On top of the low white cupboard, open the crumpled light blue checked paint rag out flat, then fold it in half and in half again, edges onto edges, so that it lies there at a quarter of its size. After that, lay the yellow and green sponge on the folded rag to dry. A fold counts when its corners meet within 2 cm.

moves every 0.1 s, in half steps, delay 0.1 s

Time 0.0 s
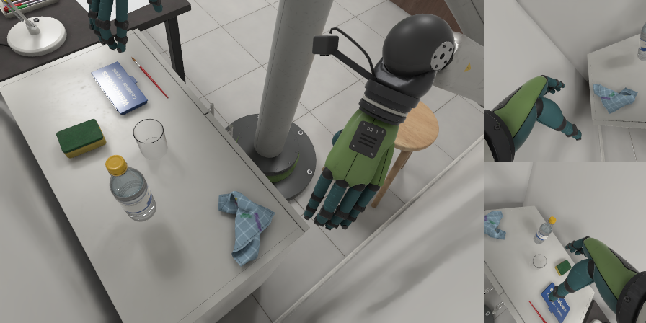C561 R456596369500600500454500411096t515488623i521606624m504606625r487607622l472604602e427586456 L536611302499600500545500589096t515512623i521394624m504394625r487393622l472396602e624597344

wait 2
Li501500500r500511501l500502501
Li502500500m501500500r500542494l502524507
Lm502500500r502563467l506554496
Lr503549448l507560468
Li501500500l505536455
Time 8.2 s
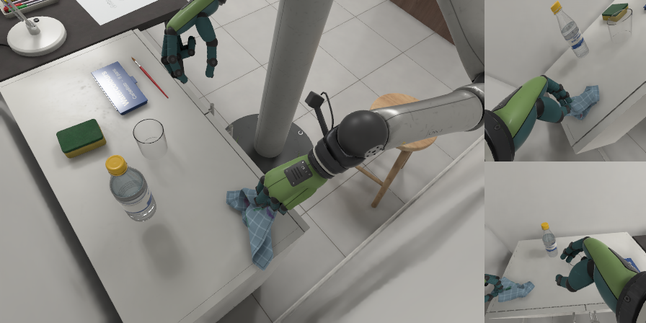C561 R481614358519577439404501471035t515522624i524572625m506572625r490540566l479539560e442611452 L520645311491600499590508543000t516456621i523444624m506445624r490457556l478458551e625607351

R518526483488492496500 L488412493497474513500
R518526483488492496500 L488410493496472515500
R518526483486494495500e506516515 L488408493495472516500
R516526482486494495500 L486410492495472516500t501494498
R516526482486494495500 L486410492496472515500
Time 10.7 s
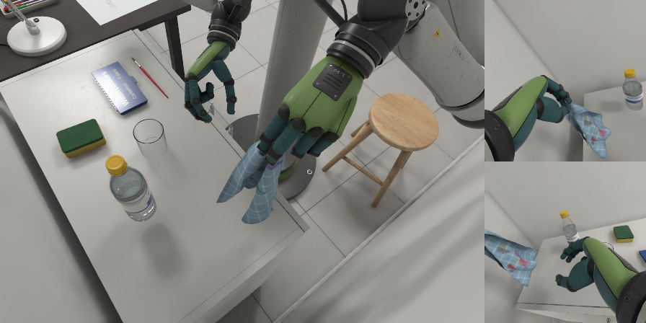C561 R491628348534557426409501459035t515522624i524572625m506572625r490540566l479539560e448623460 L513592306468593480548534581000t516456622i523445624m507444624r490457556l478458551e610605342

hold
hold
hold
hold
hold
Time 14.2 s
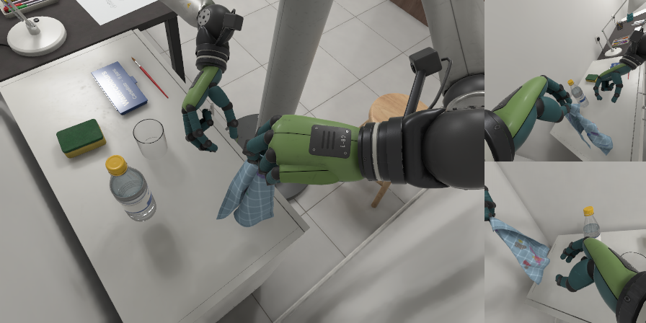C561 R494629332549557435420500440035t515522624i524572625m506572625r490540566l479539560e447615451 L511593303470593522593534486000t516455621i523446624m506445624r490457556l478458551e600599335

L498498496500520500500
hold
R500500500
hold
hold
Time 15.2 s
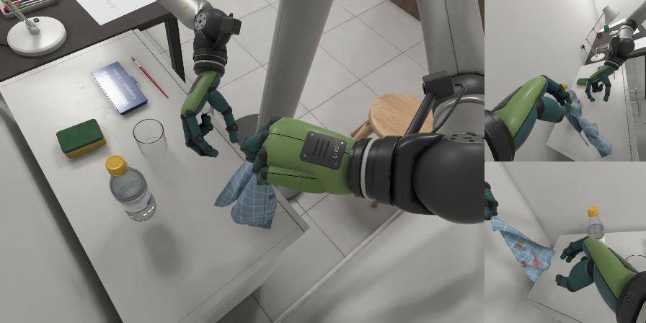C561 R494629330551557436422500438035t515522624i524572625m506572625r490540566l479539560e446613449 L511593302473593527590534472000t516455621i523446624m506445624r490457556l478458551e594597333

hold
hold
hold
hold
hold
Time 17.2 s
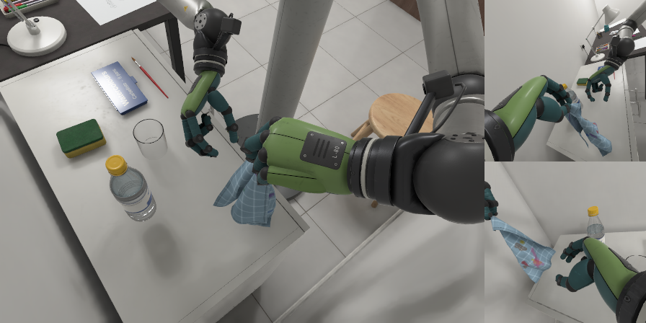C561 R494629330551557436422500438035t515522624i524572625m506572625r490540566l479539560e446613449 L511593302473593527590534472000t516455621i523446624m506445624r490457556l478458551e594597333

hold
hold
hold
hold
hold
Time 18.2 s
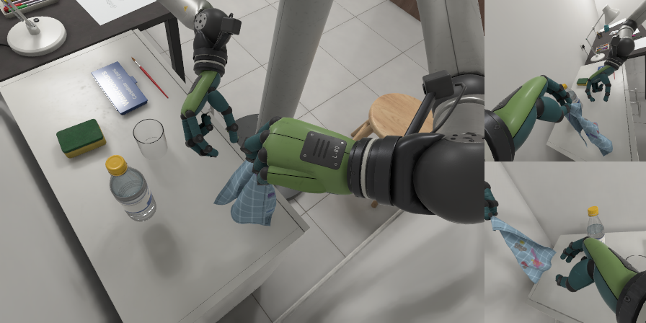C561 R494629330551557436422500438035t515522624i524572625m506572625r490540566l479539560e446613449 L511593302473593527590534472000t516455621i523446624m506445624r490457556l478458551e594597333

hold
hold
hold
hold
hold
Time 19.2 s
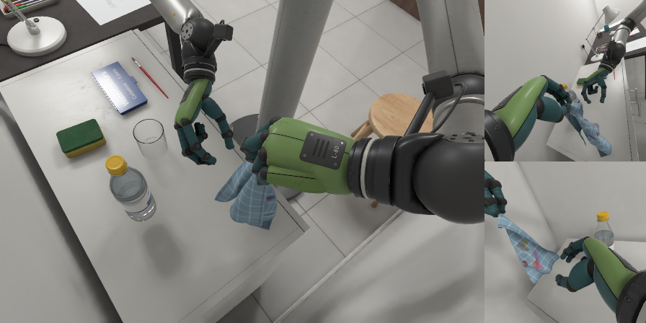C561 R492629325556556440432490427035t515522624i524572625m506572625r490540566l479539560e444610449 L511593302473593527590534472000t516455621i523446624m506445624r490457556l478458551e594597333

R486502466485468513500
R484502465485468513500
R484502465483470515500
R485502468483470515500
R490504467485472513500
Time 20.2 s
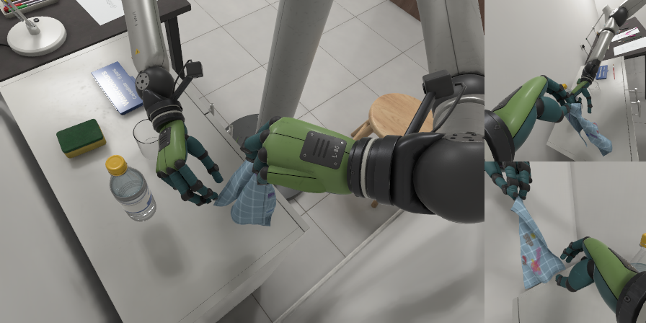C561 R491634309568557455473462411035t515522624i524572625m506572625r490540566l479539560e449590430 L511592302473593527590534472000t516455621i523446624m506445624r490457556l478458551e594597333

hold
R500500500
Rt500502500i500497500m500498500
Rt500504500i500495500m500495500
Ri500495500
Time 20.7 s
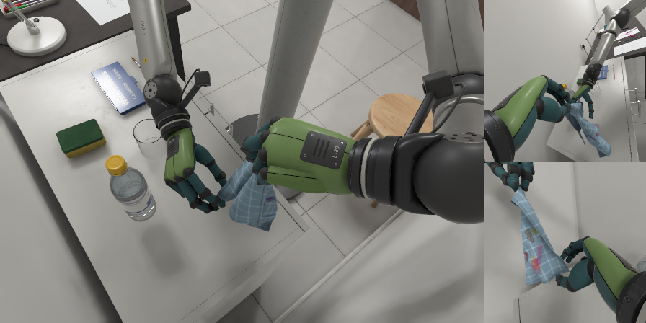C561 R494636307568557455473462411034t515522624i524571625m506572625r490540566l479539560e452592428 L511593302473593527590534472000t516455621i523446624m506445624r490457556l478458551e594597333

Rt500504500i500495500m500495500
Ri500495500m500495500
Rt500503500i500495500m500495500
Rt500503500i500494500m500495500
Rt500503500i500494500m500495500
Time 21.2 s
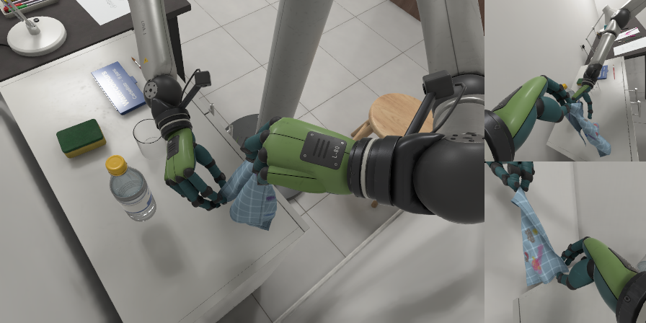C561 R494636307568557455473462411021t515527624i524563626m506563625r490540566l479539560e452592428 L511593302473593527590534472000t516455621i523446624m506445624r490457556l478458551e594597333

Rt500504500i500494500m500495500
Rt500504500i500494500m500495500
Rt500504500i500494500m500495500
Rt500504500i500494499m500495500
Rt500504501i500493499m500495500
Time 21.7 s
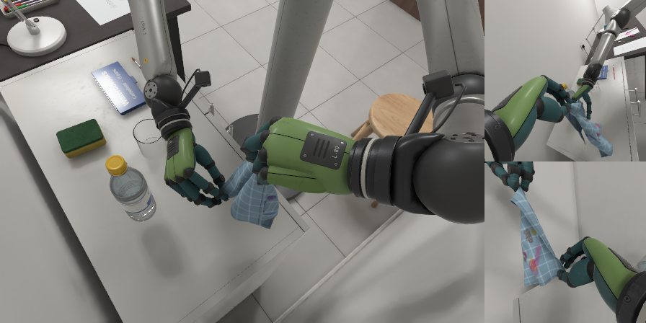C561 R494636307568557455473462411007t515533624i524553626m506555625r490540566l479539560e452592428 L511593302473593527590534472000t516455621i523446624m506445624r490457556l478458551e594597333

Rt499504500m500495500
Rt499505500m500495500
Rt500506500m500496500
Rt500507500
Rt500509499
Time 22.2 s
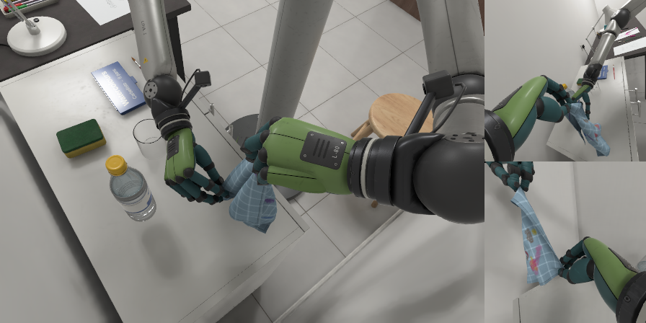C561 R494636307568557455473462411000t515537625i524548625m506549626r490540566l479539560e452592428 L511593302473593527590534472000t516455621i523446624m506445624r490457556l478458551e594597333

Rt500508498i499499500m500496498
Rt501513495i498496498m499493496r500500498l500500498
Rt502518493i497492497m499490495r500500497
Rt502519493m499490495r500500497l501500497
Rr500500497
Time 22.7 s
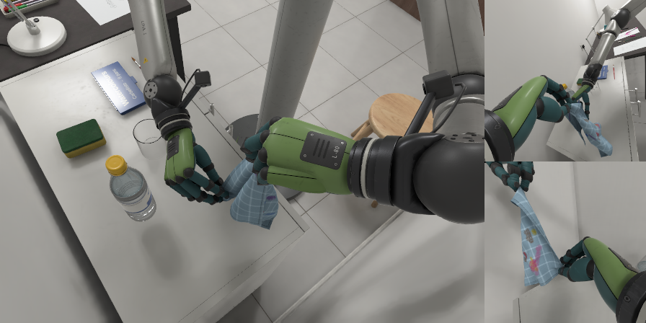C561 R494636307568557455473462411000t515539625i524549625m506549626r490540564l479539558e452592428 L511593302473593527590534472000t516455621i523446624m506446624r490457556l478458551e594597333

Rr500500497l501501498
Rr500500497l500500498
Rr500500497l500500498
Rl500500498
Rr500501497l500501498
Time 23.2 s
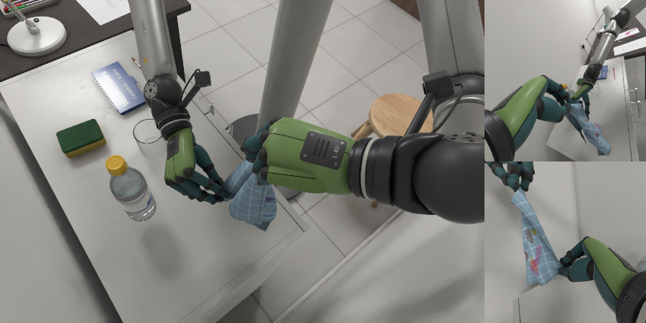C561 R494636307568557455473462411000t515539625i524548625m507549627r490540560l479540555e452592428 L511593302473593527590534472000t516455621i523446624m506446624r490457556l478458551e594597333

Rl500501498
Rl500501498
Rr500501499
Rl500501499
Rr499501499
Rr499501499
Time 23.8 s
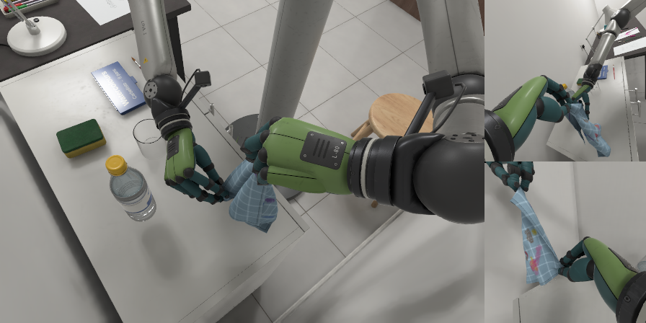C561 R494636307568557455473462411000t515539625i524548625m507549627r490542557l478541551e452592428 L511593302473593527590534472000t516455621i523446624m506446624r490457556l478458551e594597333

hold
hold
Rr500501500
hold
hold
R497480510503506512500 L502508494502486501500
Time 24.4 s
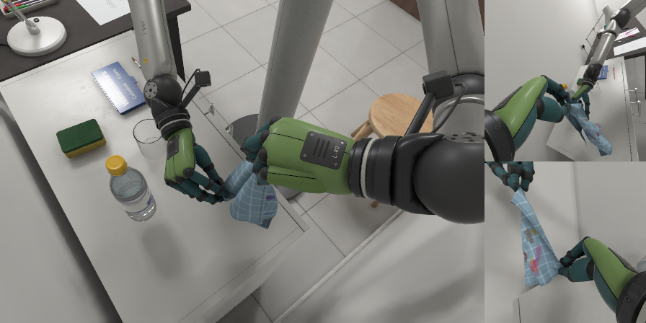C561 R494636307568557455473462411000t515539625i524548625m507549627r490543556l478542551e452592428 L511593302473593527590534472000t516455621i523446624m506446624r490457556l478458551e594597333

R494458521507514523500 L504518485500472503500
R490446525508516526500 L506520482500466503500
R493450525509516527500e464454517 L506520482502464504500
R494452524509516527500e471442508 L506520482502466504500
R494450524508516529500 L506520482500466503500
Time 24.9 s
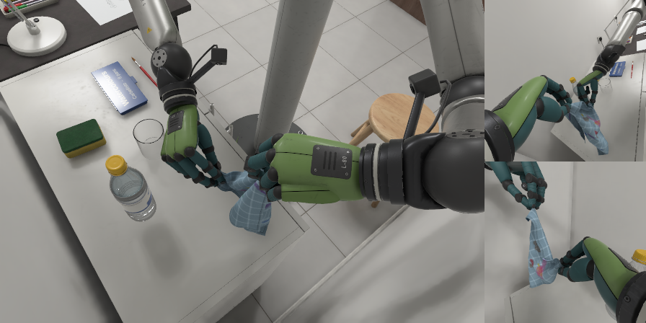C561 R492627312551571452470462412000t515539625i524548625m507549627r490543556l478542551e443585433 L511596299466592521593536494000t516455621i523446624m506446624r490457556l478458551e602601336

R492450524508516529500 L503522482500464503500
R493452525509514527500 L503522482502464504500
R494452524509516527500 L506520482502464504500
R492454519509516527500e503430490 L503520482500466503500
R489460514508514526500e510434487 L500520480500466503500
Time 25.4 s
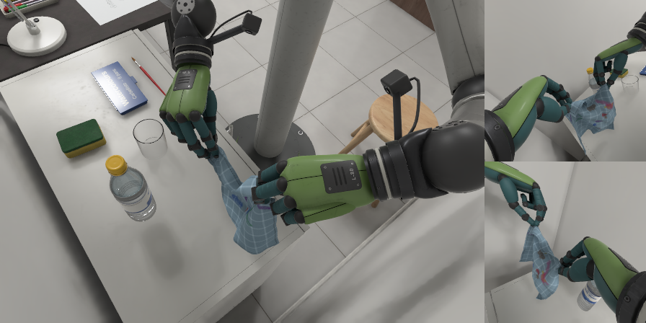C561 R489614319524584452466460415000t515539625i524548625m507549626r490543556l478542551e439569433 L512602293458590510589539525000t516455621i523446624m506446624r490457556l478458551e612605342

R481468505504514524500e511448489 L494518478500466503500
R471482492501508516500 L481516472498478506500
R459494481494502508500 L466516466495490509500
R449504471491500505500 L456514458494498511500
R446508466489500504500 L450510456493500512500
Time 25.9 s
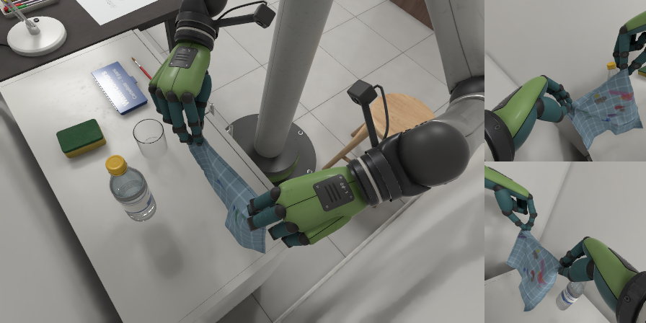C561 R482607319504587452466456417000t515539625i524548625m507548626r490543556l478542551e440559432 L508607286452588499579543544000t516455621i523446624m506446624r490457556l478458551e611609344

R447510464489500504500e500524500 L449510455493500512500
R449510465489500504500e501522498 L449510458494500511500
R470506480492500504500e501516498 L468506473
R491502493e500508500 Lt500495498
R500498500e500502500 L500500500497498500500
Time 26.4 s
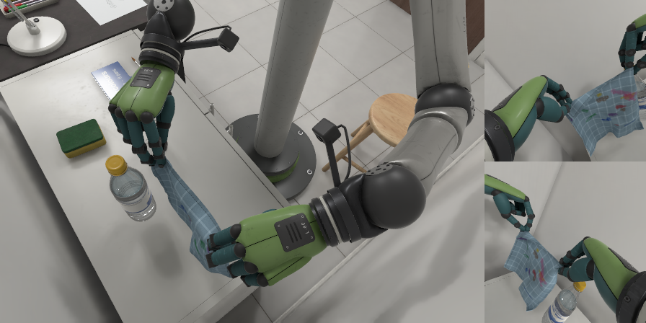C561 R469609310501583444468448421000t515539625i524548625m507548626r490543556l478542551e440565432 L496609275444583495574552542000t516455621i523446624m506446624r490457556l478458551e597612342

hold
hold
hold
hold
hold
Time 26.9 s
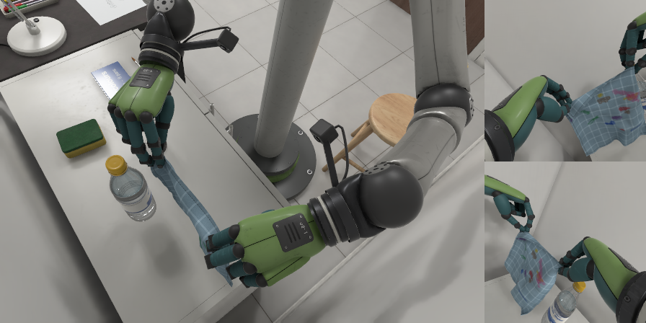C561 R469609310501583444468447422000t515539625i524548625m507548626r490543556l478542551e440565432 L496609275444583494574553542000t516455621i523446624m506446624r490457556l478458551e597612342

hold
hold
hold
hold
hold
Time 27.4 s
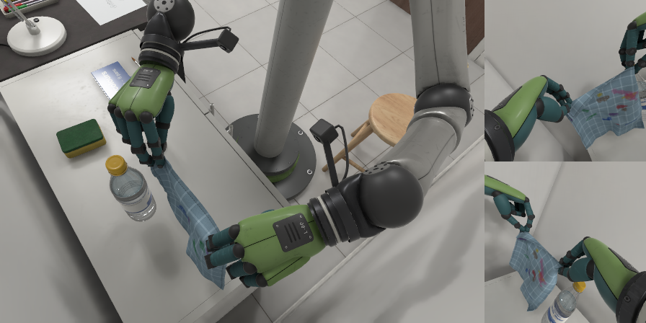C561 R469609310501583444468447422000t515539625i524548625m507548626r490543556l478542551e440565432 L496609275444583494574553542000t516455621i523446624m506446624r490457556l478458551e597612342

hold
hold
hold
hold
hold
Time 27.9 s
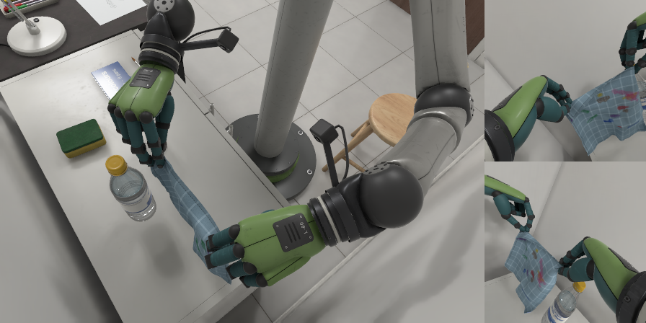C561 R469609310501583444468447422000t515539625i524548625m507548626r490543556l478542551e440565432 L496609275444583494574553542000t516455621i523446624m506446624r490457556l478458551e597612342

hold
hold
hold
hold
hold
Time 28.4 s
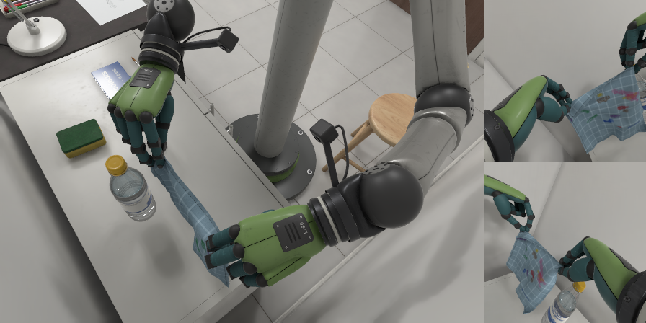C561 R469609310501583444468447422000t515539625i524548625m507548626r490543556l478542551e440565432 L496609275444583494574553542000t516455621i523446624m506446624r490457556l478458551e597612342

hold
hold
hold
hold
hold
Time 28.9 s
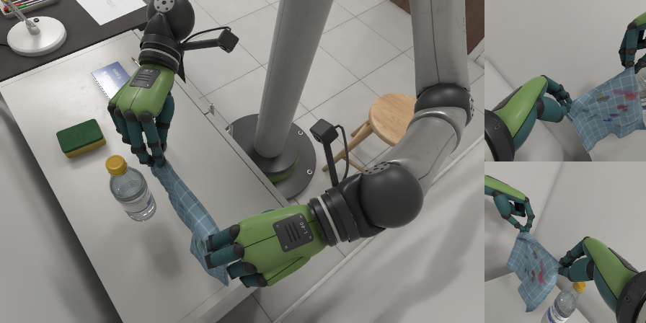C561 R469609310501583444468447422000t515539625i524548625m507548626r490543556l478542551e440565432 L496609275444583494574553542000t516455621i523446624m506446624r490457556l478458551e597612342

R495518491497508510500 L484514485498500499500
R489536481494516524500 L469530471497500498500
R495546481493518525500 L466538469495500496500
R503546490497516520500 L474540478495500496500
R514550505500512513500e525560491 L491544493498500496500
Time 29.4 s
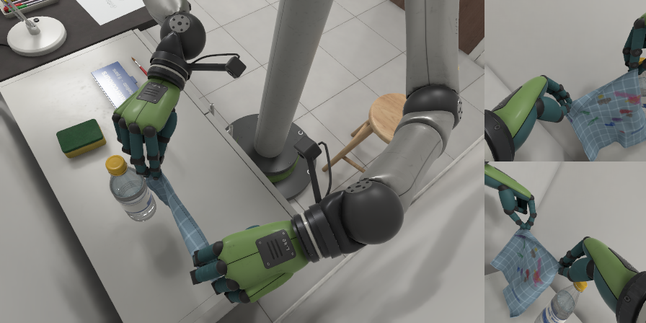C561 R467615307485580442468441426000t515539625i524548625m507548626r490543556l478542551e445571428 L491614270446584493575552540000t516455621i523446624m506446624r490457556l478458551e590612341

R523552516502508507500e515576507 L506552505502502491500
R532548525503504500500e509578515 L521550519504502488500
R536544528505500496500e506558515 L532542525508500486500
R535542530505498496500 L536538528509498485500
R537542531505498496500 L535538530509500482500
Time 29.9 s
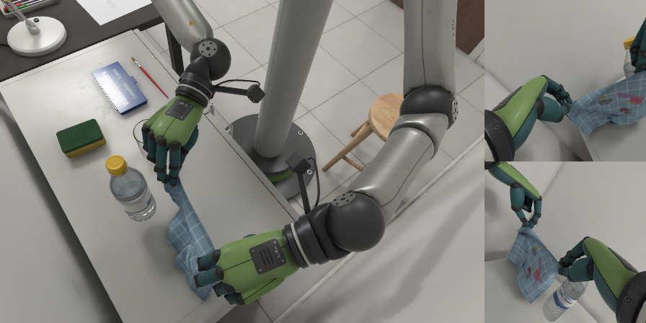C561 R473628312478581446466441426000t515539625i524548625m507548626r490543556l478542551e449588429 L493627272453588495579545541000t516455621i523446624m506446624r490457556l478458551e592614343

R537544531506500495500 L535538530509500482500
R535544530506500495500 L535536530508500483500
R538542529506498495500e506520505 L537538531508500483500
R535542530505498496500e506518505 L535538533511500483500
R537542531506498495500e508520506 L537538531511500483500
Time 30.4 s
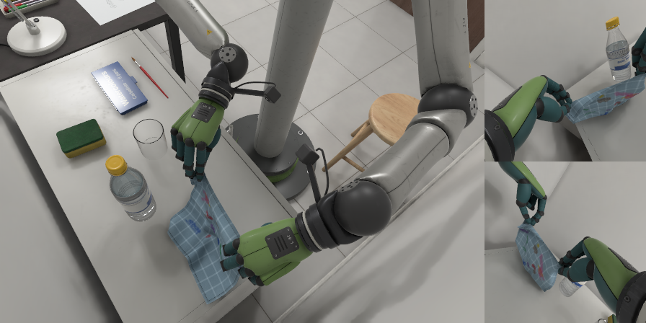C561 R483640320482585450465447423000t515539625i524548625m507548626r490543556l478542551e450595431 L504637281468595502585528544000t516455621i523446624m506446624r490457556l478458551e602614345

R537542531508498493500e508522506 L535536530508500483500
R537540531508498493500e507522508 L537536531508500481500
R538540532507498491500e505524509 L537536534507500478500
R535538533506498489500e504524511 L535534533507500478500
R535538533507496491500 L535534533507502478500
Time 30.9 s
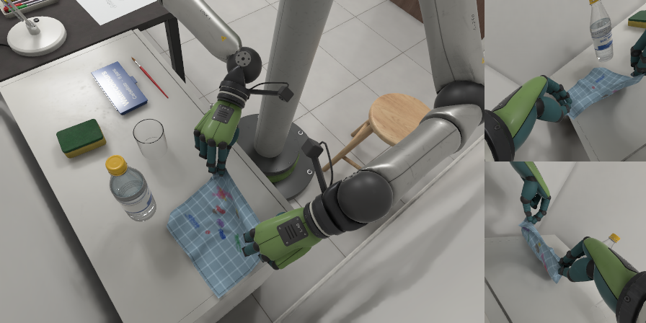C561 R494651328489588455463454419000t515539625i524548625m507548626r490543556l478542551e452602433 L514648290485598509588509546000t516455621i523446624m506446624r490457556l478458551e610613347

R535538533509496489500 L538534532507502478500
R537538531509498489500 L537534534507500478500
R535540533507498488500e507522511 L535534533506500479500
R535536530506496489500 L534530529506500479500
R521522519 L521520519
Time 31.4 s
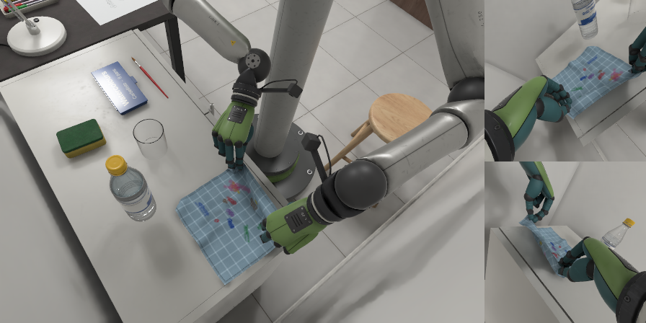C561 R504662337499592460461463416000t515539625i524548625m507548626r490543556l478542551e454608436 L525657299505599515588489546000t516455621i523446624m506446624r490457556l478458551e615611348

R507508508 L507508508501500496500
hold
hold
hold
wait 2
R503502500503500500500 L503510502495500504500
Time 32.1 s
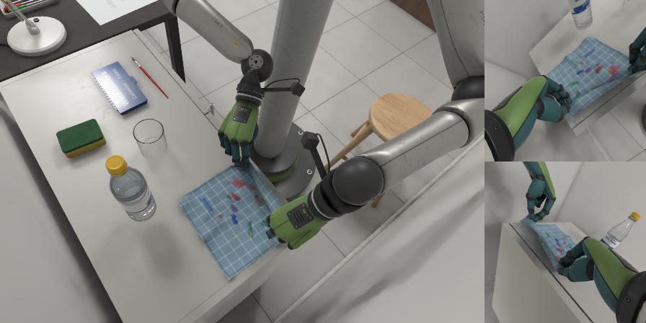C561 R507665340502592462461465415000t515539625i524548625m507548627r490543556l478542551e454610437 L528660302510598517587483545000t516455621i523446624m506446624r490457556l478458551e616610348

R503502500507500501500 L508520506489498507500
R504502501508502499500 L509526507487498507500
R503502502507502501500e507508501 L508526506485498509500
R503504502507500501500e509514505 L507526508485498509500
R504504501506500499500e509514505 L508522509488498509500
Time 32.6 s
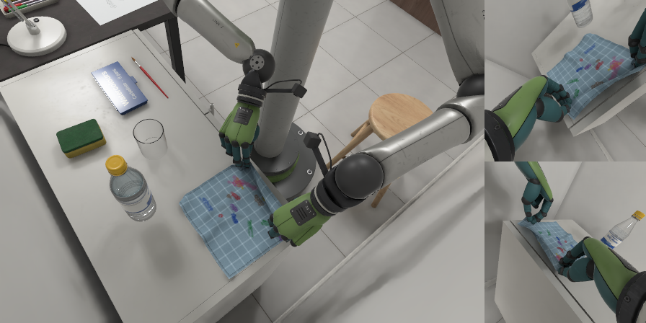C561 R507666340501594467460470413000t515539625i524548625m507548627r490543556l478542551e456610436 L529665302505600508588492548000t516455621i523446624m506446624r490457556l478458551e622611352

R503502500503500500500t501510496i499500500m499499497r500499502l500499501e506508502 L506514505494498505500t500501500i500499500m500499500r500501502l500500501
Rt500495499i500513501m500514500r500497504l501499502 Lt499510502i500493501m500493501r500501504l501503503
Rt500484499i500521500m500518500r500498507l501498507 Lt499517503i501489501m501489501r500503507l501502507
Rt500480500i501521499m499521499r500499505l501499505 Lt499515502i500490501m501490501r500502507
Rt500487500i499513499m499513499 Ll500500504
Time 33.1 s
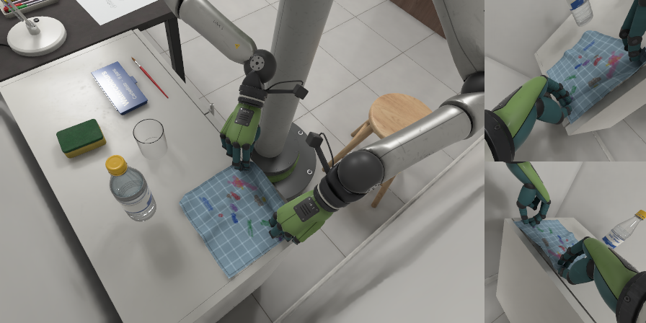C561 R508666341502595469460472413011t515534624i524560626m507560626r490541560l479540554e457612437 L530668303501600502587498549009t515464623i524439625m506439624r490459560l479461555e625612355

Ri499505500m500506500r500500502l500500502 Lt500504501
Rm500501500r500500502 Lr500500502l500500501
Rr500500502
R502496501r500500502l500500501
R505492504e504512508
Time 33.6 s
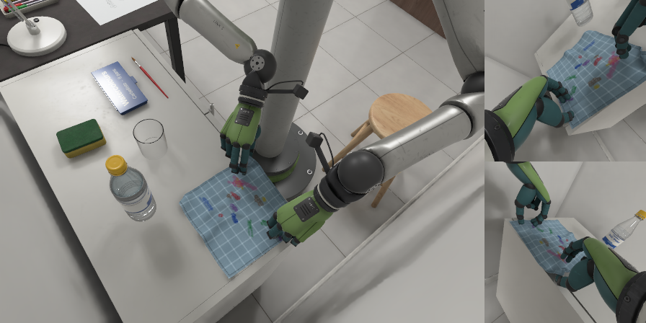C561 R508666341502595469460472413036t515521624i524573625m506572625r490541565l478540559e457612437 L530668303501600503587498549024t515473625i523434625m507434625r490460566l479461559e625612355

R508488506l501499501e507518511 L500494500
R509484507e505514509 L500488500
R508474506 L498476499
R506464505t500497500i500503500m500503500 L497466500t500502499i500497500m500497500
R495454496503502500500t500495500i500505500m500505500 L494456495t500508499i500492500m500492500
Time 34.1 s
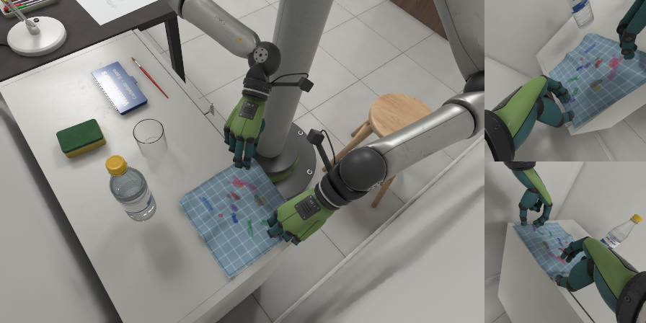C561 R510661342502595469460472413037t515521624i524573625m506573625r490540566l479539560e457614439 L530664303501600502587498549024t515473625i523434625m507433625r490460566l479461559e625611354

R479454484507506501500 L489454491t500510500i500490500m500490500
R463474466513512500500 L477464484499504502500
R453498456520516500500e514472465 L466480479498506503500
R447508451523520500500e523470460 L458496475498506503500
R444508449523520500500e529470459 L454502472498508503500
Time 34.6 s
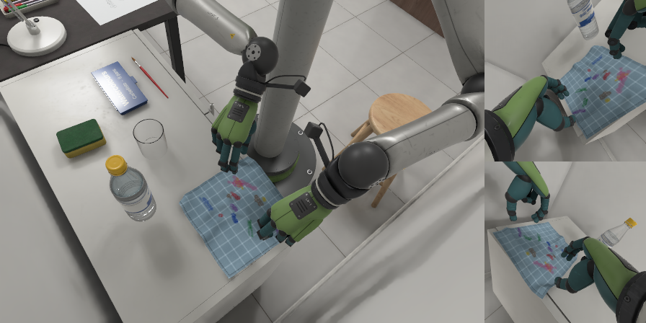C561 R501655335499598481452483414046t515516624i524577625m506577625r490540566l479539560e458609433 L524655299499600501588500547045t515483624i523423625m507423625r490460566l479461559e622610350

R444508449523520500500e537472458 L452506470495508504500
R447508451520520500500e542472459 L455504473495508504500
R469504471512512501500 L472502484
R489502491504504501500 L489500494499502502500
hold
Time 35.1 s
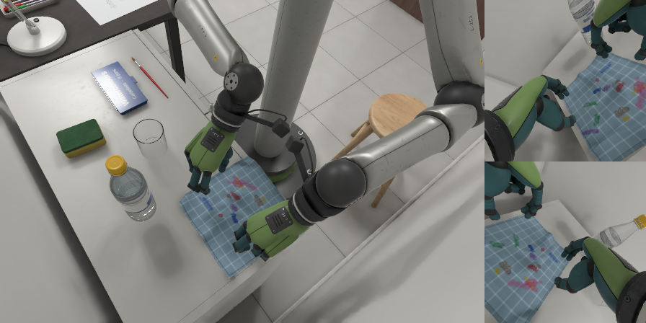C561 R490657325498600498439497421046t515516624i524577625m506577625r490540566l479539560e467602423 L514656293497600499591503541045t515483624i523423625m507423625r490460566l479461559e610614347

hold
R489502489490494510500t500504500i500497500m500498500 L503510502
R479502478482488519500t500510500i500492500m500492500 L504518505
R474504475480486522500t500513500i500488500m500488500 L504522505
R471504475477486523500t500511500i500488500m500488500 L504520505
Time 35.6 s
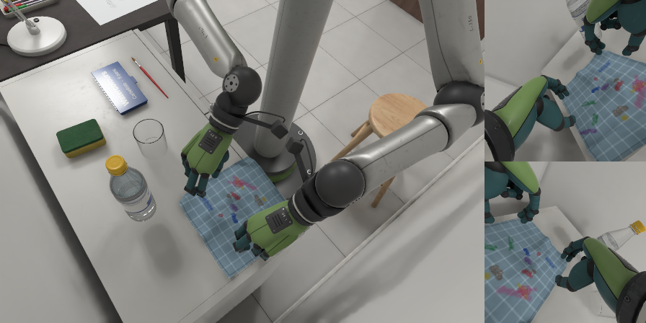C561 R486657322489599489445485418034t515523624i524572626m506572625r490540566l479539560e466602424 L514659294497600498591504541045t515483624i523423625m507423625r490460566l479461559e610615348

R473504476477486523500t500501500i500498500m500499500 L504520505
R473504476479484524500t501506498i500496499m500497499r500500498l500501498 L502520507
R474506475480484522500t500503500i500497500m500497500r500500499l500501500e500520513 L502518504
R474506475478486521500t500503499i500497499m500497499 L502516501
R479512481482490517500t500506499i499496499m500496499r500500498l500500498 L502514501
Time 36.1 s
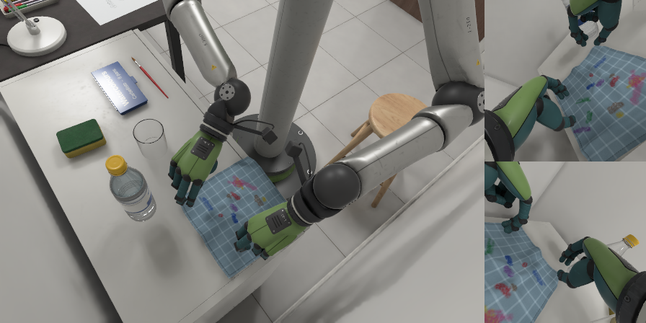C561 R478658315472590468462459417015t515532624i524562625m506563625r490540565l479540559e464604426 L515664295497600498591504541045t515483624i523423625m507423625r490460566l479461559e611616350

R485518486489492511500t500498500i500501500m500501500r500500501l500499500e512520507 L502514501
R493528492495496506500t500502500i500498500m500499500r500500501e521528509 L500512500
R498532496t500497501i501501501m500500501 L500512500
R501532498t500502500i500499500m500499500 L499512502
R501530498t500498501i500501501m500500501 L502514501
